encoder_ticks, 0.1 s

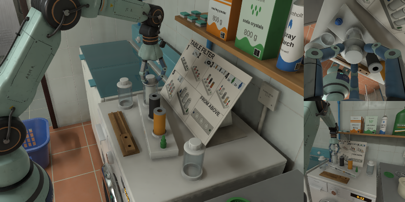R joints -22 22 78 -4 71 107, 494 194 168, 0 0 -100, 10 -99 0, 48, tips 0 -32 146, 27 16 146, -29 16 146. Torso joints 205. Base. Camera 169 -694 659, 29 79 -54, 94 -35 0
1798,2295,2937,2000,2852,3269,48,0,-32,146,27,16,146,-29,16,146,205,0,0,2048

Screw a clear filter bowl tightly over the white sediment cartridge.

1798,2295,2937,2000,2851,2976,48,0,-32,146,28,16,146,-28,16,146,205,0,0,2048
